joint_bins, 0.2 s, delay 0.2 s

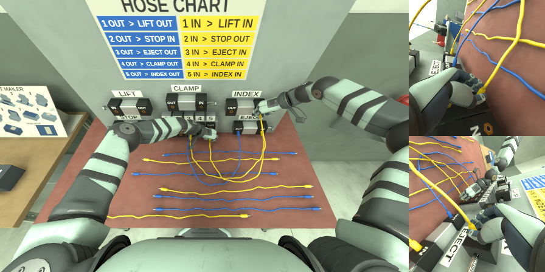R joints 110 48 58 76 36 -38 -141, 596 -256 1051, 35 0 -94, 0 100 0, 8, tips 13 29 104, 19 49 105, 4 50 105, -8 34 54. L joints 83 8 57 60 14 -12 -121, 594 -31 864, 36 0 -93, 0 100 0, 8, tips 13 -30 104, 21 -49 105, 5 -51 104, -8 -34 54. Torso joints 822. Base. Head 0 54. Camera 129 -2 1545, 58 0 -81, 0 -100 0

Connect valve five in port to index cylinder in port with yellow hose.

128 126 127 124 128 124 126 0 128 128 128 128 127 128 128 128 128 128 128 127 128 128 128 126 126 124 127 0 128 128 128 128 129 128 128 128 128 128 128 127 128 128 128 128 128 128
